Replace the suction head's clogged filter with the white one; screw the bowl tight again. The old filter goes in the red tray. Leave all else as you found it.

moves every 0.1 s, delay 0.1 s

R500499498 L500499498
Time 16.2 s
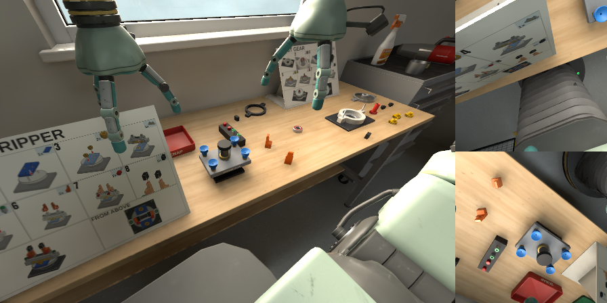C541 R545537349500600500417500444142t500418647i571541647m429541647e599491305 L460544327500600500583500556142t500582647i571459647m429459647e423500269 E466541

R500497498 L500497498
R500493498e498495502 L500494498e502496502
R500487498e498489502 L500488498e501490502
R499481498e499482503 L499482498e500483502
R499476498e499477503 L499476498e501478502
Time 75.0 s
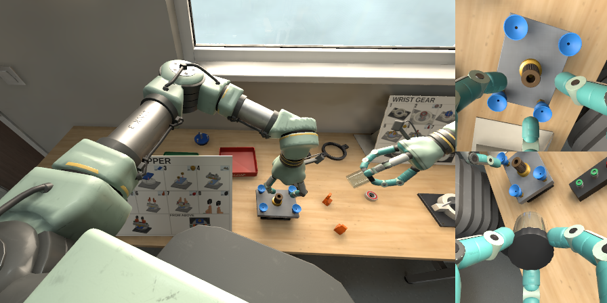C549 R609609325434575493567562541037t500474646i522513646m476514646e636554260 L550630325507600501571496430052t500534647i529483646m471483647e478550343 E521549

R510508491505492479500 L498534499499496505500
R510507491506492479500 L498528500
R510509490506492479500 L498519499
R510510490505492478500
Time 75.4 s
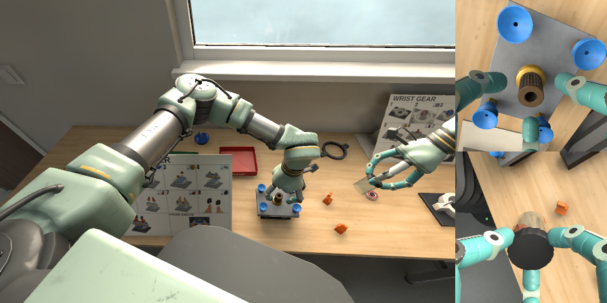C549 R614613322456590493575541552037t500474646i522513646m476514646e638549256 L549641325500600500575500434052t500534647i529483646m471483647e484557341 E521549

R510510490505492479500 L499502499
R510510491505492479500
R511510491505492479500
R510510491505492479500
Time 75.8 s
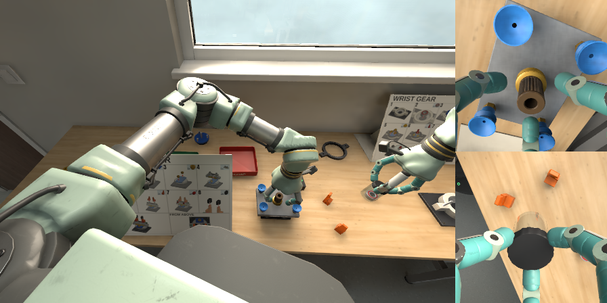C549 R619617319481598496577517561037t500474646i522513646m476514646e639546252 L549643325500600500575500434052t500534647i529483646m471483647e485559340 E521549

R508507492504494483500
R504504495503496490500
R501500498
hold
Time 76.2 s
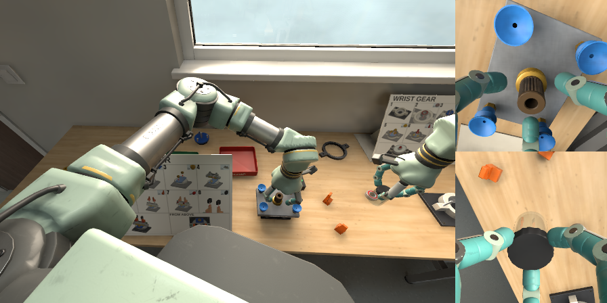C549 R623620317499600500574500567037t500474646i522513646m476514646e640544250 L549643325500600500575500434052t500534647i529483646m471483647e485559340 E521549

Ri475483484m526482485
R498498499
L499499499t500495500i496502500m504503500
L499500499500501500500
Lt500495500i496502500m504503500
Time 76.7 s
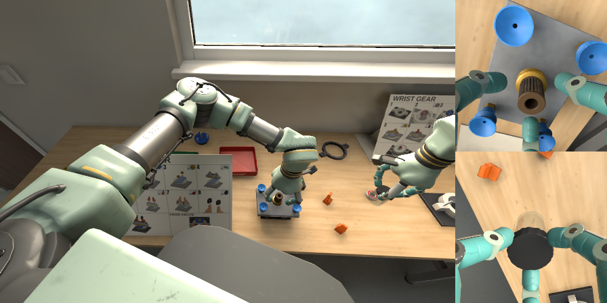C549 R623620317499600500574500567037t500473646i522512646m476514646e640544250 L549643325500600500575500434051t500533647i529483646m471483647e484559340 E521549

L498500499500500500500t500495500i496502500m505503500
Lt500495500i497502500
Lt500495500i497502500m505503500
Lt500495500i496502500m505503500
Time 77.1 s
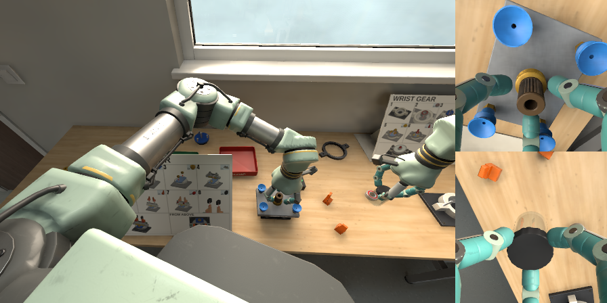C549 R623620317499600500574500567037t500473646i522512646m476514646e640544250 L549643325500600500575500434038t500526647i524486646m477487647e485560340 E521549

Lt500495500i497502500m505503500
L499498499t500495500i496502500m505503500
Lt500495500i496502500m505503500
Lt500495500i496502500m505503500
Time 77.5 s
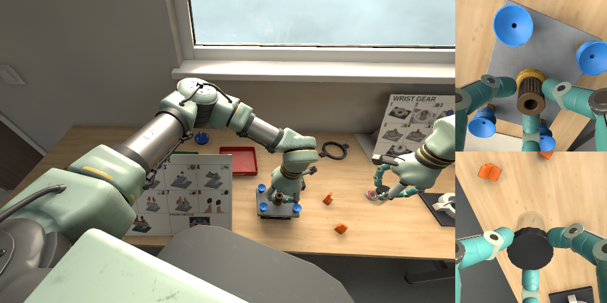C549 R623620317499600500574500567037t500473646i522512646m476514646e640544250 L549643325500600500575500434027t500520647i520488646m482490647e485560340 E521549

Lt500500499i496502500m500500499
L499494500t500501499i496503500
L499485500t500495498i496503498m507504497
L497471504t500488496i490506495m515509494
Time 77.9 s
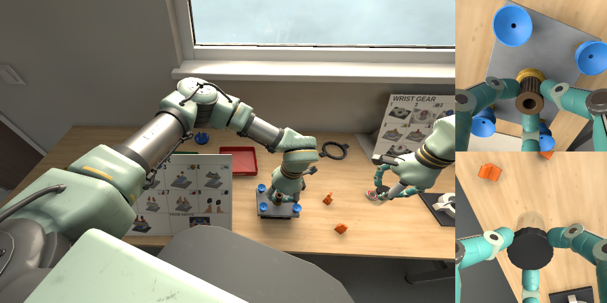C549 R623620317499600500574500567037t500473646i522512646m476514646e640544250 L549643325500600500575500434024t500519647i517490647m483490647e485559340 E521549

L494458511t500485494i487507492m518510491
L488460526m516510491
L482476542
L476493555i487508493
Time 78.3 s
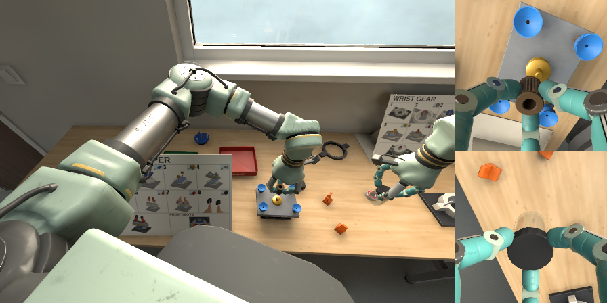C549 R622620317499600500574500567037t500473646i522512646m476514646e640544250 L548633327500600500575500434020t500517647i516490646m485490647e481551342 E521549

L473503560
L470505561
L468507559
L464508556
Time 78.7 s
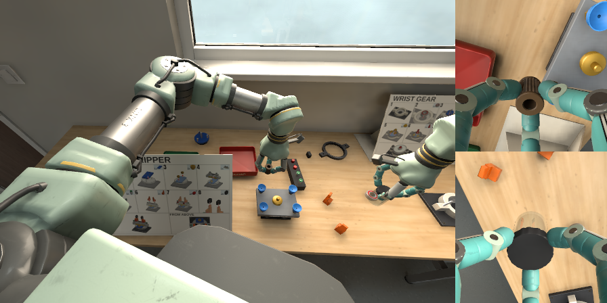C549 R623620317499600500574500567037t500473646i522512646m476514646e640544250 L540630348500600500575500434020t500517647i516490646m485491647e472549344 E521549

L459509552501500500500
L456512548
L455518544
L463526536
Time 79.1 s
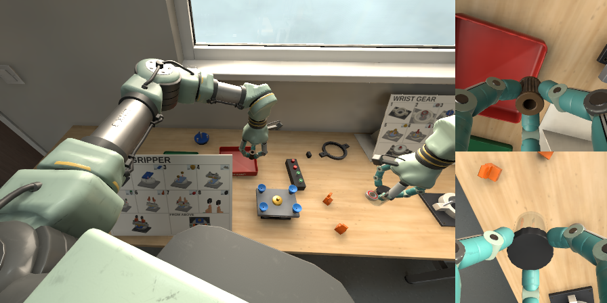C549 R623620317499600500574500567037t500473646i522512646m476514646e640544250 L527634368500600500575500434020t500517647i516490646m485491647e463551345 E521549

L474533524
L487530511
L494518503
Lm515511491
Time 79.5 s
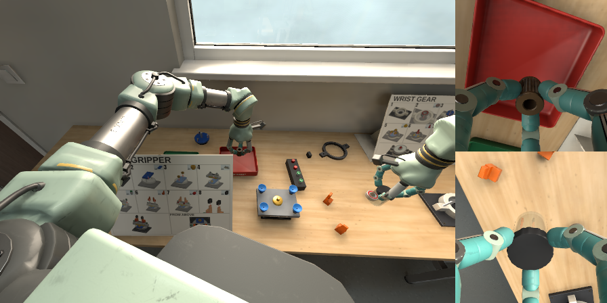C549 R623620317499600500574500567037t500473646i522512646m476514646e641544250 L517644378500600500575500434020t500517647i516490646m485491647e459559345 E521549

Rt499523489i476483485m527483485
hold
hold
L499513499
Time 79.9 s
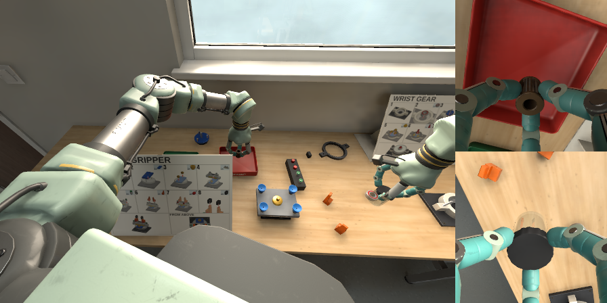C549 R623620317499600500574500567037t500473646i522512646m476514646e640544250 L516646378500600500575500434020t500517647i516490646m484491647e459560345 E521549

L499526499
L499533498
L499528499
L499520499
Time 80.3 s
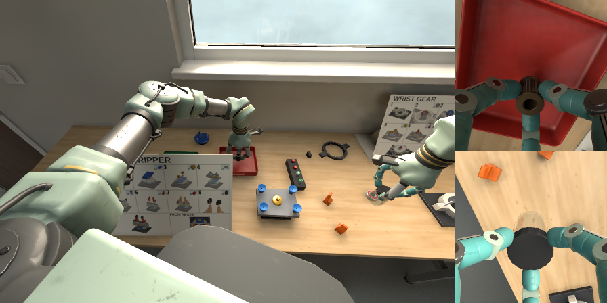C549 R623620317499600500574500567037t500473646i522512646m476514646e641544250 L516653378500600500575500434020t500517647i516490646m484491647e461565344 E521549

L499514499
L498507499
hold
L499499499
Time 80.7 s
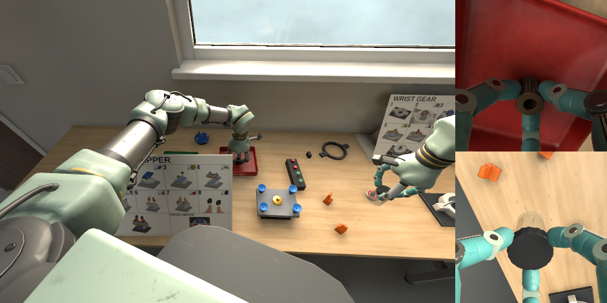C549 R623620317499600500574500567037t500473646i522512646m476514646e640544250 L516660378500600500575500434020t500517647i516490646m484491647e462569343 E521549

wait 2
Lt500494497i493504497m508506496
L499499499500501500500t500501500i499500500m501500500
Lt500502500i501499500m499499500
L499498498500500500500t500502500i502499500m498499500
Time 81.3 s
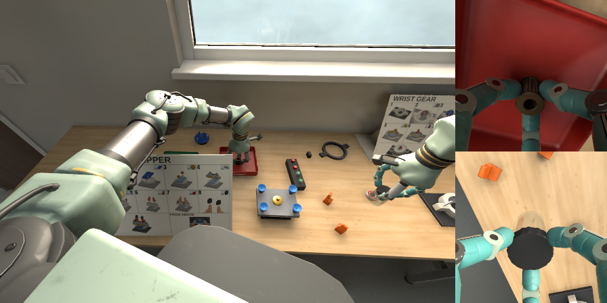C549 R623620317499600500574500567037t500473646i522512646m476514646e641544250 L517660378500600500575500433022t500518647i517490646m483490647e463569344 E521549

L498489498t500503500i503498500m497498500
L498478498t500508500i508496500m493496500
L495460499t500510500i509495500m491495499
L490449499i506497500m493496499
